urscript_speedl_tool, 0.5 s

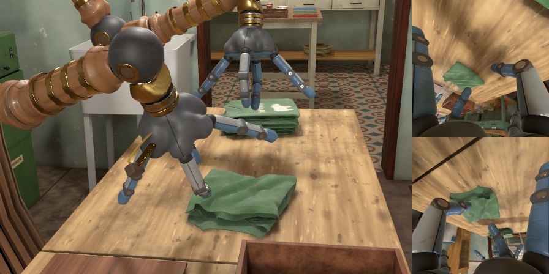R -25 382 870, 29 86 42, -22 -37 90, 65, tips 0 -42 179, 145 0 159, 0 42 179, -146 0 157. L 98 346 1211, -3 94 -35, 29 35 89, 74, tips 0 47 179, 142 0 161, 0 -47 179, -143 0 160. Camera 500, -1 34 94, 100 3 0

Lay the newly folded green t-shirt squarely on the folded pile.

speedl(in_tool([-0.010, -0.030, -0.029, -0.30, -0.15, 0.29]), a=5) # right
rq_move(150) # right
set_thumb([0.000, -0.006, 0.000]) # right
set_index([0.000, 0.000, 0.000]) # right
set_middle([0.000, 0.006, 0.000]) # right
set_ring([0.000, 0.000, 0.000]) # right
speedl(in_tool([-0.024, -0.101, 0.100, 0.14, 0.08, -0.02]), a=5) # left
rq_move(159) # left
set_thumb([0.000, 0.000, 0.000]) # left
set_index([0.001, 0.000, 0.001]) # left
set_middle([0.000, 0.002, 0.000]) # left
set_ring([0.000, 0.000, 0.000]) # left
